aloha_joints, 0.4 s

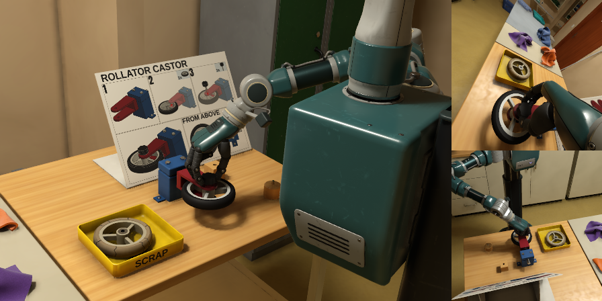R joints 95 69 -112 113 97 -37 -21, 480 -188 931, 0 0 -100, 54 84 0, 24, tips 13 28 124, 24 68 125, 5 66 124, -10 43 56, -22 41 51. Torso joints 721. Base. Camera -225 675 1538, 55 -71 -44, -78 -63 5
[1.653, 1.205, -1.960, 1.965, 1.691, -0.653, -0.363, 0.25, 0.013, 0.028, 0.124, 0.024, 0.068, 0.125, 0.005, 0.066, 0.124, -0.010, 0.043, 0.056, -0.022, 0.041, 0.051, 0.721, 0.000, 0.000, 0.000]

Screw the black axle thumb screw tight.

[1.747, 1.217, -2.056, 2.152, 1.040, -0.720, 0.666, 0.09, 0.021, 0.059, 0.111, 0.021, 0.050, 0.119, 0.005, 0.053, 0.119, -0.010, 0.043, 0.056, -0.021, 0.041, 0.051, 0.710, 0.000, 0.000, 0.000]
